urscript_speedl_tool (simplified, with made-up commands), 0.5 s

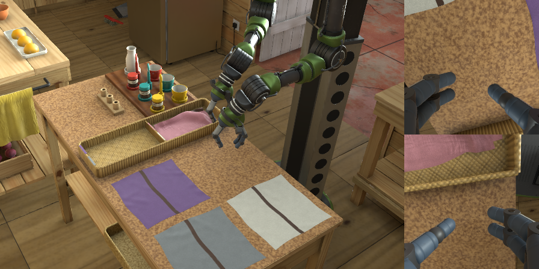R 107 1073 1491, 0 100 -4, 85 2 53, 40, tips 0 -29 146, 12 28 147, -12 28 147. L 132 1062 1317, -2 100 2, -98 -1 -19, 40, tips 0 29 146, 12 -28 147, -12 -28 147. Base. Camera 1183, 2 61 79, 100 -3 0

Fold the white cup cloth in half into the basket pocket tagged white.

right: speedl(in_tool([-0.095, -0.021, 0.045, -0.03, 0.05, -0.08]), a=5)
right: rq_move(170)
right: set_thumb([0.000, 0.000, 0.000])
right: set_index([0.000, 0.002, 0.000])
right: set_middle([0.000, 0.000, 0.000])
left: speedl(in_tool([0.103, -0.118, 0.050, 0.00, 0.03, -0.55]), a=5)
left: rq_move(170)
left: set_thumb([0.000, 0.002, 0.000])
left: set_index([0.000, -0.002, 0.000])
left: set_middle([0.000, -0.002, 0.000])
set_base([0.000, 0.000, 0.000])
